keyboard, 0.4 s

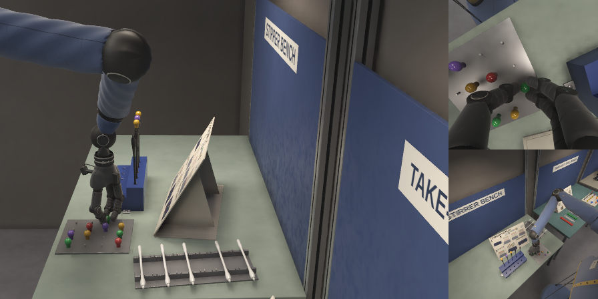R -342 830 1638, 0 100 0, 43 0 90, 9, tips 0 -16 177, 15 14 178, -15 15 178. Base. Camera 866, 1 34 94, 100 -3 0

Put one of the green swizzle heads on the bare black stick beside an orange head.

> r9 x9 thumb 0 1 0 middle 0 -1 0
